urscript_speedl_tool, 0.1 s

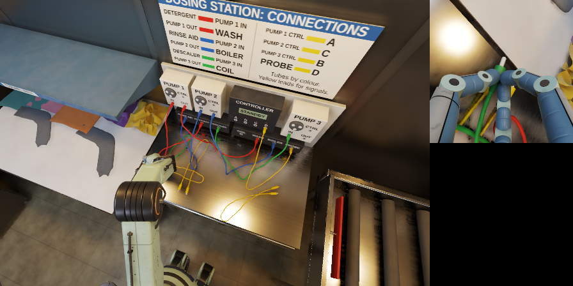R -374 976 425, -61 71 35, 13 -35 93, 4, tips 0 -11 145, 7 3 143, -7 8 145. Base. Camera 1909, -2 88 48, 100 2 0

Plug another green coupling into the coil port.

speedl(in_tool([-0.010, -0.002, 0.001, 0.01, 0.37, -0.18]), a=5)
rq_move(246)
set_thumb([0.000, -0.055, 0.017])
set_index([0.048, 0.029, 0.009])
set_middle([-0.048, 0.029, 0.021])
set_base([0.000, 0.000, 0.00])
